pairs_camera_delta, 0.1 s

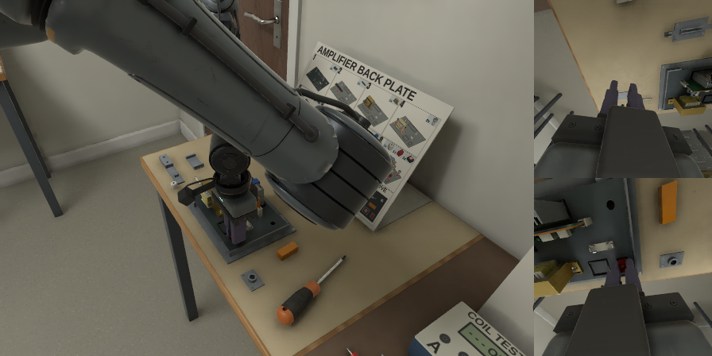R -64 114 800, 0 78 63, 54 53 -65, 13. L -106 -156 1004, 0 78 63, 22 61 -76, 20. Base. Camera 630, 0 -78 -63

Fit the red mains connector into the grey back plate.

R: rotation rx=+0.0 ry=+0.0 rz=+0.1 grip=+14 | L: position x=+0 y=+0 z=+0 | base forward=+0 left=+0 turn_left=+0.0
